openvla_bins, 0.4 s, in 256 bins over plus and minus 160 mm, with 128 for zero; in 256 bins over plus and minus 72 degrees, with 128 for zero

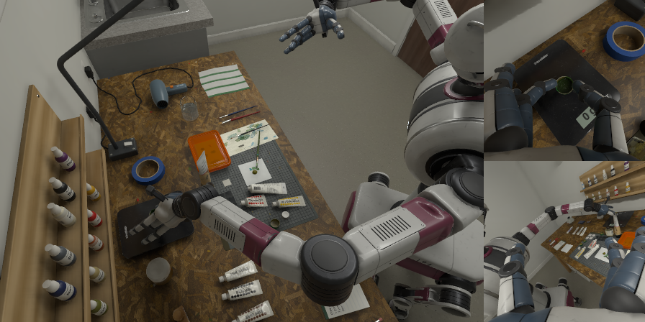R 222 -366 848, -31 81 -50, -85 0 52, 126, tips 0 -76 145, 23 103 129, 0 74 147, -23 103 129. L -257 157 835, -68 25 69, 37 -70 62, 24, tips 0 22 144, 23 -81 144, 0 -20 146, -23 -81 144. Camera 842, -1 -59 -80

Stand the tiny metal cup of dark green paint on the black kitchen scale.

128 128 128 128 128 128 255 128 128 128 128 128 128 128 128 128 128 128 128 108 143 147 128 126 126 18 128 128 128 128 130 128 128 128 128 128 130 128
